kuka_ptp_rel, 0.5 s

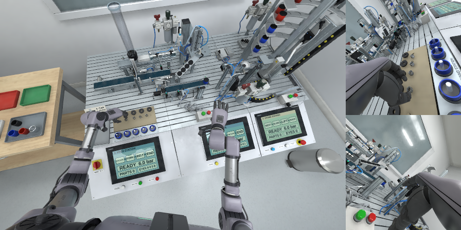R joints -9 6 115 163 35 -167, 523 -217 211, 56 -21 -80, 82 -2 58, 96, tips 15 -12 123, 26 105 124, 5 106 125, -16 106 122, -40 102 103. L joints 2 30 86 59 -62 -50, 459 394 69, 1 -2 -100, -76 65 -3, 28, tips 15 -25 124, 22 -68 125, 5 -68 125, -11 -40 66, -27 -38 59. Torso joints 599. Base. Camera 216 6 886, 36 4 -93, 11 -99 0

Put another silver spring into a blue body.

L: PTP_REL {A1 2.90, A2 -2.24, A3 -5.02, A4 -0.94, A5 0.39, A6 -3.04}
L: GRIP(28.3)
